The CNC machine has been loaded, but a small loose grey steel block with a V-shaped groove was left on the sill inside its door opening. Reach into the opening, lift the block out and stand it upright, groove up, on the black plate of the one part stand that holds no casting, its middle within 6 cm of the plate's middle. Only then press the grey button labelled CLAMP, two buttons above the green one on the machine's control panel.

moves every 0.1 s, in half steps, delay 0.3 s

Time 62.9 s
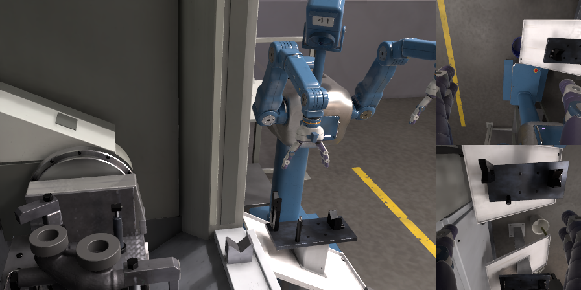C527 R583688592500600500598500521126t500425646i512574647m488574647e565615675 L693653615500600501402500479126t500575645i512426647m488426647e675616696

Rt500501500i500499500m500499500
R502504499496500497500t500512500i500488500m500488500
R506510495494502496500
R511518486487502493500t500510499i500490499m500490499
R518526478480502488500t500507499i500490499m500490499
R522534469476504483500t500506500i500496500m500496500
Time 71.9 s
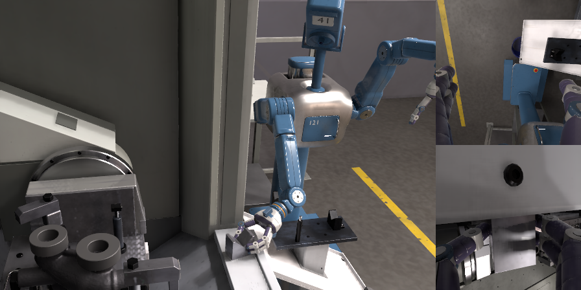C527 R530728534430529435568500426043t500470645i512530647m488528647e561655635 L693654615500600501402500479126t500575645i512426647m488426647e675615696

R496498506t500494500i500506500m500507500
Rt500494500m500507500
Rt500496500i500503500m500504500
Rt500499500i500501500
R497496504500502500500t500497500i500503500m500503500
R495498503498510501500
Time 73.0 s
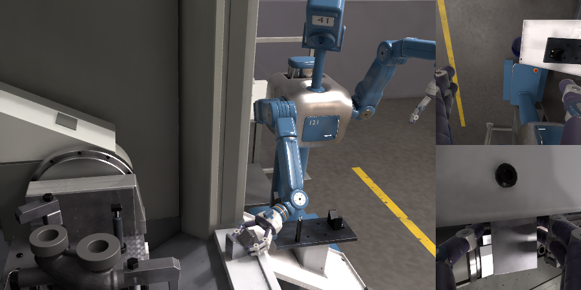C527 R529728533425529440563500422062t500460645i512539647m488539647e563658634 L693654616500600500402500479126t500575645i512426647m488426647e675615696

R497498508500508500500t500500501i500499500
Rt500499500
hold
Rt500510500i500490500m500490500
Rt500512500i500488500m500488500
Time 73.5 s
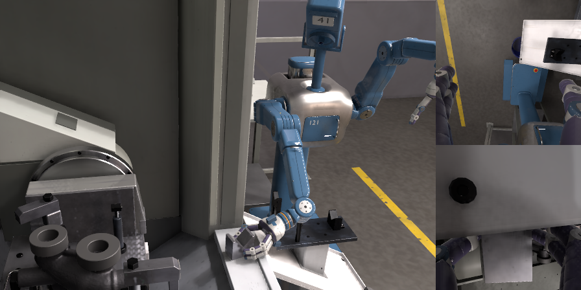C527 R528730532415528455547500412058t500462646i512537647m488537647e567669630 L693654616500600500402500479126t500575645i512426647m488426647e675615696

Rt500512500i500487500m500488500
Rt500502500i500496500m500495500
Rt500509497i500494498m500495498
Rt500518494i500488496m500489496
Rt500525491i500483494m500485495
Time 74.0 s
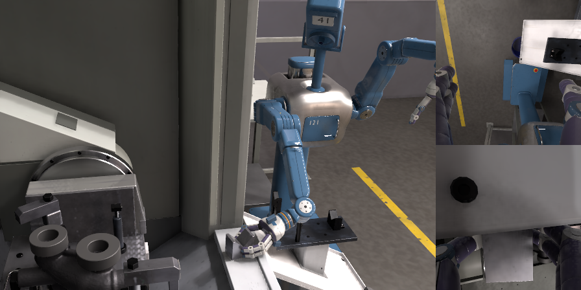C527 R528730532415528455547500412043t500469646i512528648m488528647e567669630 L693654616500600500402500479126t500575645i512426647m488426647e675615696

hold
Rt500525492i500482495m500483496
R499494507t500524492m500483495
R499490507
R499488507
R499484507
R499480507
R499476507
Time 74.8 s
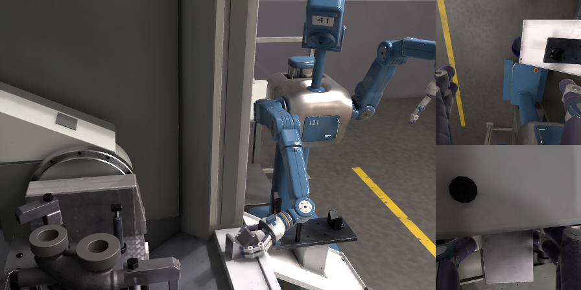C527 R528730532415528455547500412040t500470645i512528647m488527646e567669630 L693654615500600501402500479126t500575645i512426647m488426647e675615696

R498472510
R500472513
R500476513
R502476513
hold
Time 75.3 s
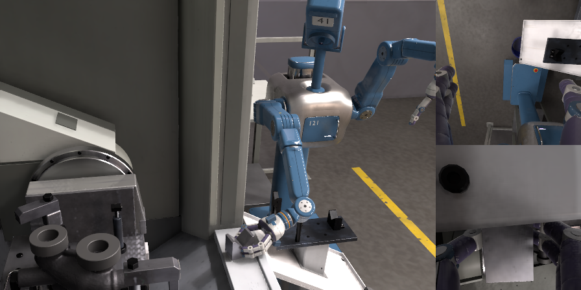C527 R527729531415529455547501412040t500470645i512528647m488527646e567668631 L692654615500600501402500479126t500575645i512426647m488426647e675615696

hold
hold
hold
hold
hold
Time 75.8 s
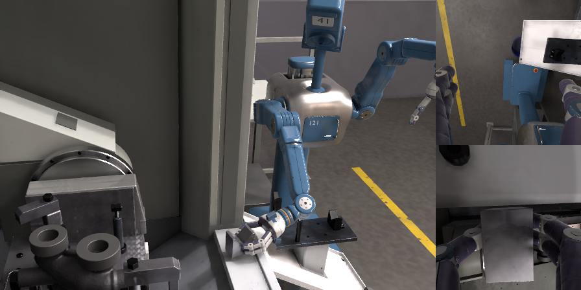C527 R527726532415528455547500412040t500470645i512528647m488527646e567666631 L692654615500600501402500479126t500575645i512426647m488426647e675615697

R502484513
R501482515
R501484515
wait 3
R504484512499496503500
R508480512499490503500
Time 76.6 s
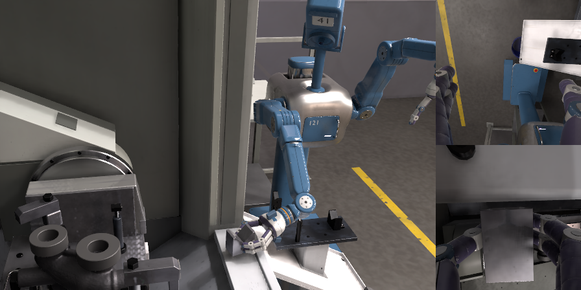C527 R528726532415528455547500412040t500470645i512528647m488527646e567665631 L692654615500600501402500479126t500575645i512426647m488426647e675615696

R513476512498486501500
R516474514498484501500
R524472517498480501500
R532472519498474501500
R539472523500472500500
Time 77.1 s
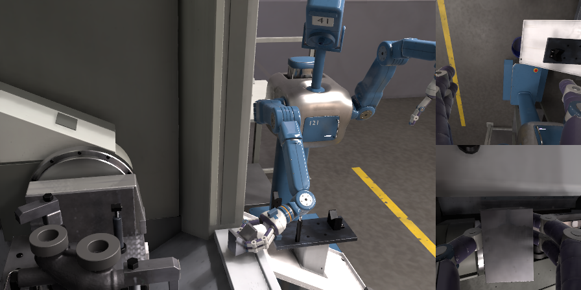C527 R530724532419528449553500415040t500470645i512528647m488527646e567661633 L692654615500600501402500479126t500575645i512426647m488426647e675615696

R545472527500470500500
R551470530498468501500
R554472535498468501500
R561472541500466500500
R563474544500464500500
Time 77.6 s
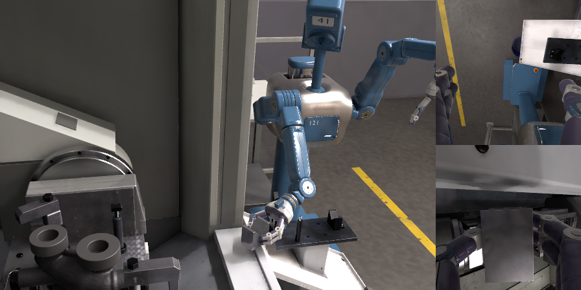C527 R540720535434528430573500432040t500470645i512528647m488527646e567648638 L692654615500600501402500479126t500575645i512426647m488426647e675615696

R563476549498464501500
R567480551498464501500
R568482555500464500500
R567484558500464500500
R568486562498462501500
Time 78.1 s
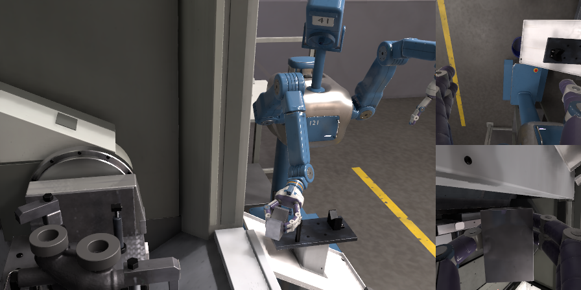C527 R556716543458528414590500456040t500470645i512528647m488528646e569635648 L693654615500600501402500479126t500575645i512426647m488426647e675615696

R567490565498462501500
R562496565498462501500
R561502568499462498500
R558506569499462498500
R556508570497464499500
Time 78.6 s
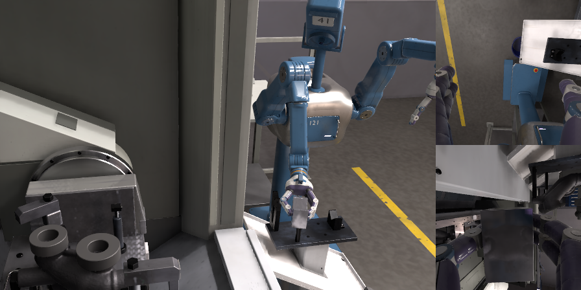C527 R577715558493528404600501492040t500471645i512528647m488528646e574627657 L693654615500600501402500479126t500575645i512426647m488426647e675615696

R552514572498464501500
R548520572498464501500
R543526572499466498500
R539528568499470498500
R534532566499472498500
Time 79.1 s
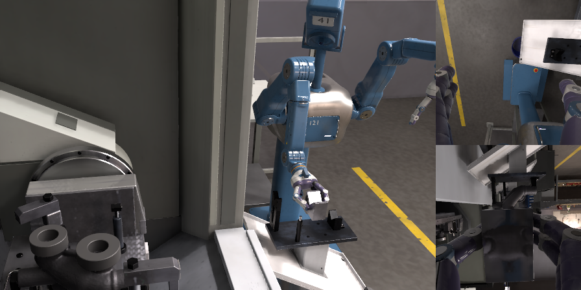C527 R593720576525528407597501526040t500471645i512528647m488528646e578626661 L693654615500600501402500479126t500575645i512426647m488426647e675615696

R529536562497474499500
R523542558497478499500
R515542551499482498500
R505544545500486500500
R498544541498488501500
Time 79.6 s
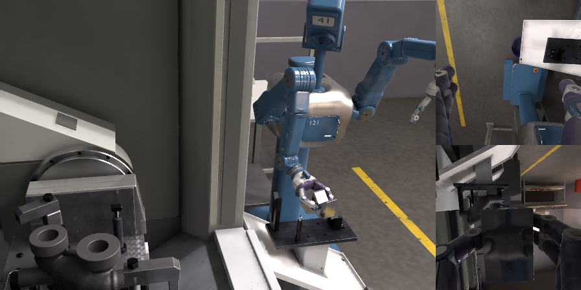C527 R603731592548528417587500550040t500471645i512528647m488528646e579632654 L693654615500600501402500479126t500575645i512426647m488426647e675615696

R492542533497492499500
R488542529499494498500
R484536522
R483534520500498500500
R483530515
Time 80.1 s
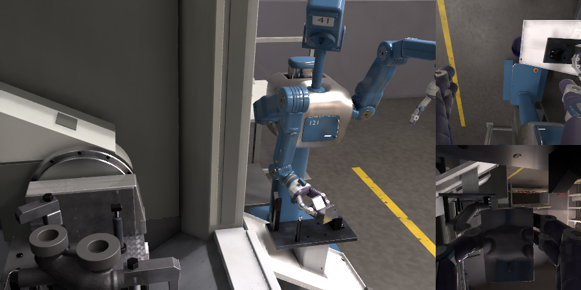C527 R604744602557528422581500559040t500471645i512528647m488528646e573646641 L693654615500600501402500479126t500575645i512426647m488426647e675615696

R484528513
R487524509
R490520507
R494516505
R496514506
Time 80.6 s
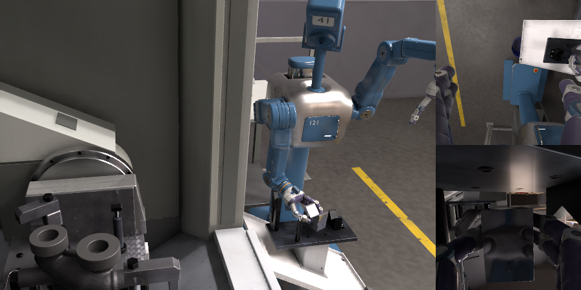C527 R600754605558528423580500560040t500471645i512528647m488528646e563658633 L693654615500600501402500479126t500575645i512426647m488426647e675615696

R498510505
R501506506
R499504507
R498500505
hold
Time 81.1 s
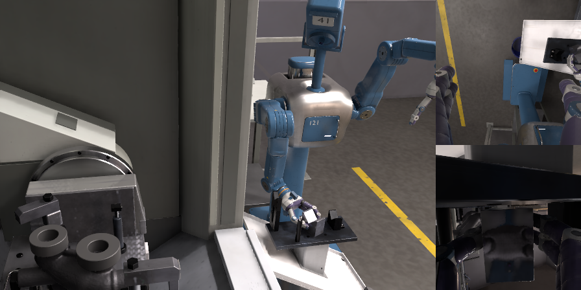C527 R599760605558528423580500560040t500471645i512528647m488528646e561665631 L693654615500600501402500479126t500575645i512426647m488426647e675615696

hold
hold
R497492504
hold
hold
hold
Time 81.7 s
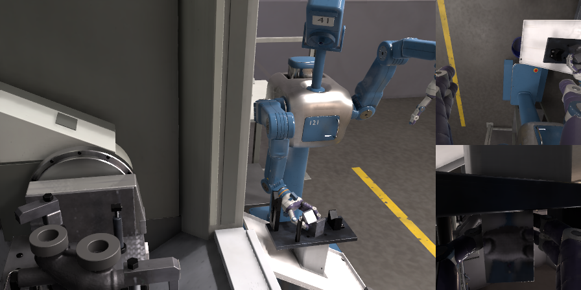C527 R599761605558528423580500560040t500471645i512528647m488528646e562667630 L693654615500600501402500479126t500575645i512426647m488426647e675615696

R498492505
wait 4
R500496504t500512497i500490498m500491498
Rt500501500i500499500m500499500
Rt500498500i500502500m500502500
Rt500496500i500504500m500504500
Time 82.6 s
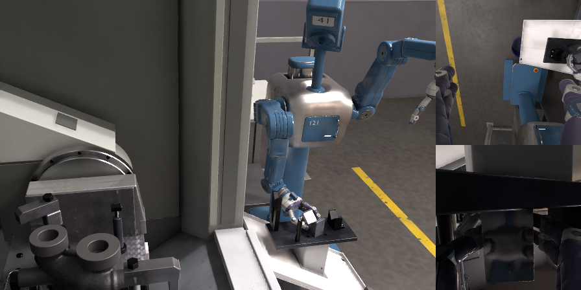C527 R599761605558528423580500560040t500471645i512528647m488528646e561666631 L693654615500600501402500479126t500575645i512426647m488426647e675615696

Rt500491500i500510500m500510500
Rt500490500
Rt500495500m500506500
hold
R500488504t500498500i500503500m500503500
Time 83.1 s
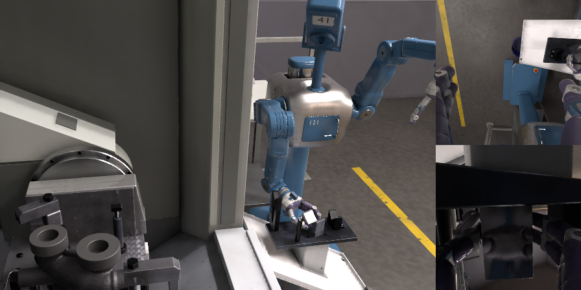C527 R599760605558528423580500560050t500465646i512533647m488532647e562666631 L693654616500600500402500479126t500575645i512426647m488426647e675615696

R503464505498500496500
R507440505496500493500
R513426503496500488500
R517412498495498482500
R523406493493496477500
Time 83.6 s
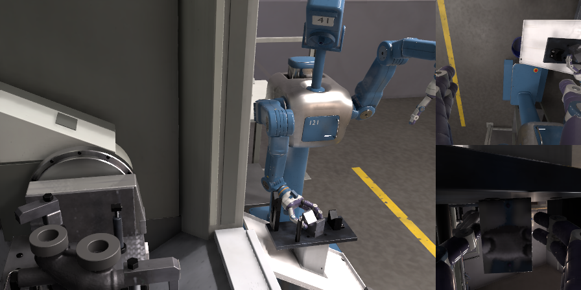C527 R599757605558527423580500560064t500459646i512540647m488540647e562663631 L693654615500600501402500479126t500575645i512426647m488426647e675615696

R526402489491496473500
R524398486491496469500
R521392480490496467500
R517394476489498465500
R513394473488500463500
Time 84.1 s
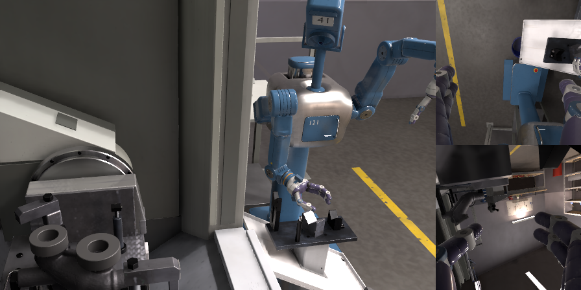C527 R605734603562513423578489562066t500458646i512541647m488540647e564646639 L693654616500600501402500479126t500575645i512426647m488426647e675615696

R509392473488500463500
R504392473487502462500
R498392474485502463500
R494394476485504463500
R487394475485504463500
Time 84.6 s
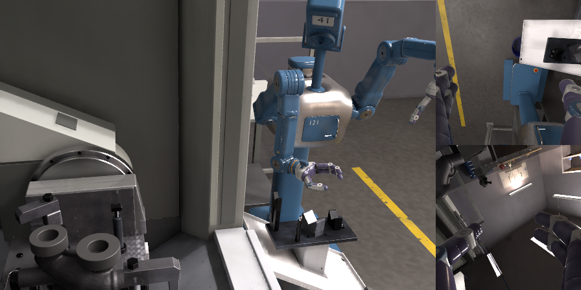C527 R609705596563485424570471565066t500458646i512541647m488540647e569632651 L693654616500600501402500479126t500575645i512426647m488426647e675615696

R484396477485504463500
R479398477485504463500
R476400479485506463500
R472402481485506463500
R469402482485506463500
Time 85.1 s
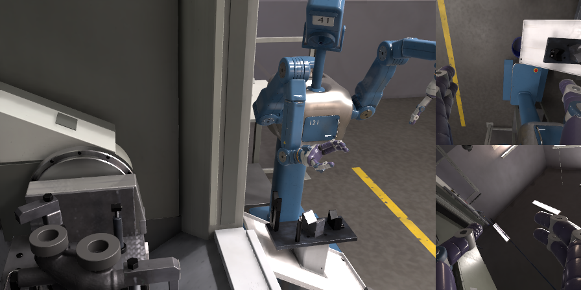C527 R607676588551456426559456568066t500458646i512541647m488540647e574624661 L693654616500600501402500479126t500575645i512426647m488426647e675615696

R465404484485506463500
R461406484485506463500
R459410485485506463500
R456412489485506463500
R454416490486504464500
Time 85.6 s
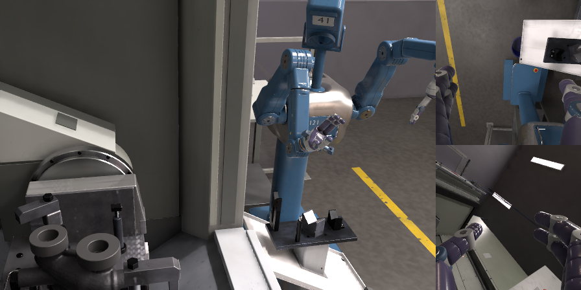C527 R598649583529433432546447572066t500458646i512541647m488540647e577619670 L693654616500600501402500479126t500575645i512426647m488426647e675615696

R453416490486504464500
R451418491487506462500
R451422496487506462500
R452426498488504463500
R453428499488504463500
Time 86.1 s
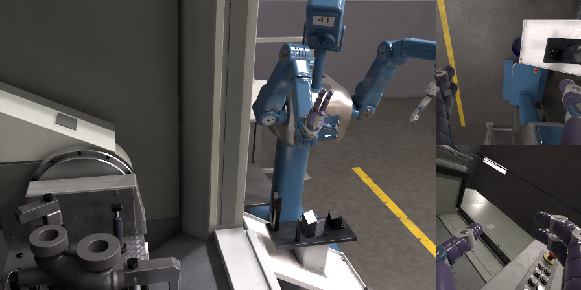C527 R586626579502419442530445578066t500458646i512541647m488540647e576616675 L693654616500600501402500479126t500575645i512426647m488426647e675615696

R449430501487504462500
R450434503488504463500
R451438505490504463500
R454442506490504463500
R454444507489502461500
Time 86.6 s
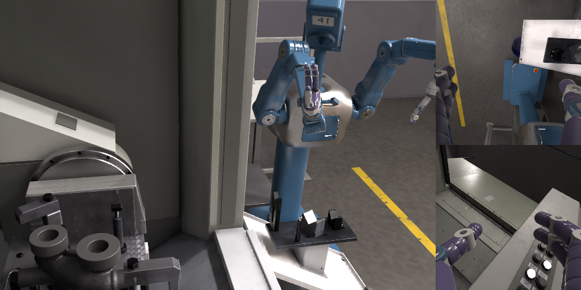C527 R572606577471417452514447584066t500458646i512541647m488540647e575614679 L693654616500600500402500479126t500575645i512426647m488426647e675615696

R454448510490502463500
R454450512490502463500
R459456512488500463500
R460460514488500463500
R463464515489500465500
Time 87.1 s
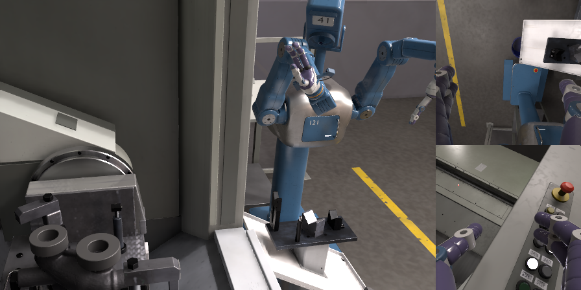C527 R558591578442428462499454589066t500458646i512541647m488540647e574613682 L693654616500600501402500479126t500575645i512426647m488426647e675615696

R465468515490500467500
R470472515492500471500
R473478514494498474500
R477482512494498479500
R481486512494500483500
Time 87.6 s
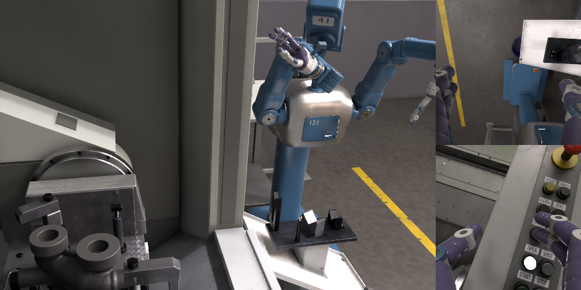C527 R547582581421447469486466593066t500458646i512541647m488540647e573612683 L693654616500600501402500479126t500575645i512426647m488426647e675615696

R488490508496500488500
R496496506
hold
hold
R498498505
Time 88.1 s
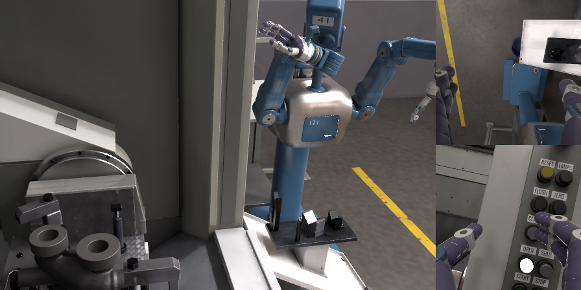C527 R542578583413461470480474594066t500458646i512541647m488540647e572612683 L693654616500600501402500479126t500575645i512426647m488426647e675615696

hold
hold
R497502504
R496504505
hold
hold
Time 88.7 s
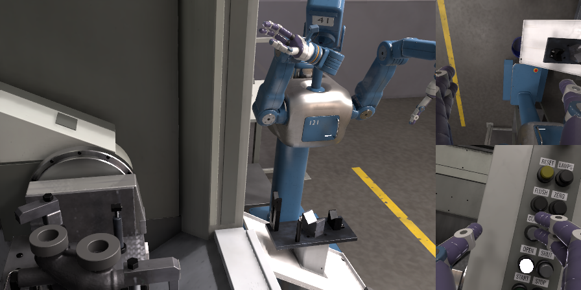C527 R542578583413461470480474594066t500458646i512541647m488540647e572612683 L693654616500600501402500479126t500575645i512426647m488426647e675615696

hold
R498498505
R494498505
R489498505
R487500505
R488500504
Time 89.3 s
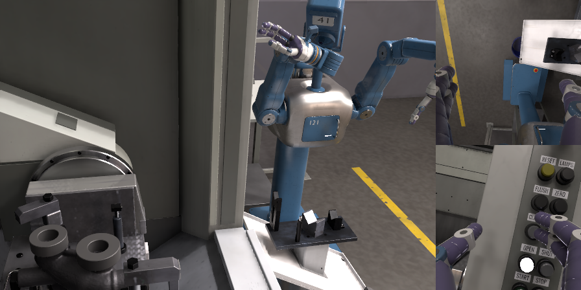C527 R541579583413461470480474594066t500458646i512541647m488540647e571612683 L693654616500600501402500479126t500575645i512426647m488426647e675615696

R488498504
R488498504
R488500504
R490500503
R490498503
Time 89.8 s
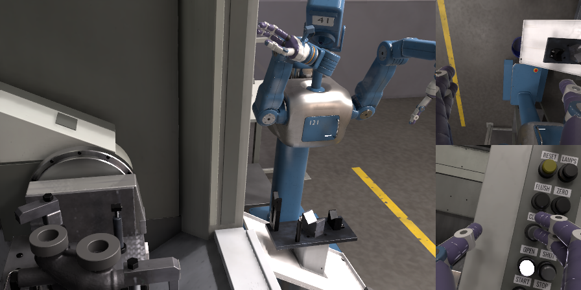C527 R538579582413461470480474594066t500458646i512541647m488540647e569612683 L693654616500600501402500479126t500575645i512426647m488426647e675615696

R487498502m500501500
R485500501
R485500501
R496502505
R496500505
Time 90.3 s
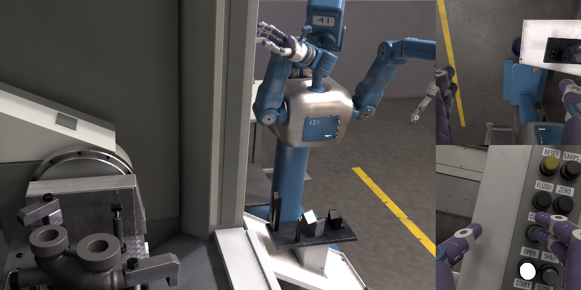C527 R536579582413461471480474594066t500458646i512541647m488541646e568612683 L693654616500600501402500479126t500575645i512426647m488426647e675615696

hold
hold
Rm500501501
hold
hold
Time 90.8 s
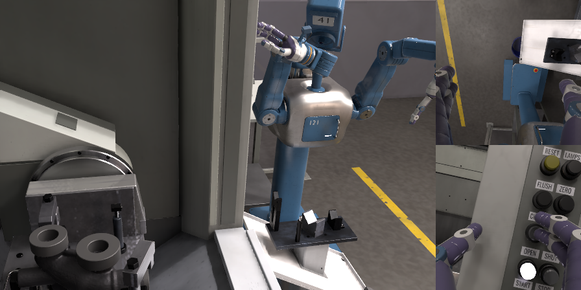C527 R536579582413461471480474594066t500458646i512541647m488541646e568612682 L693654616500600501402500479126t500575645i512426647m488426647e675615696

hold
hold
hold
hold
hold
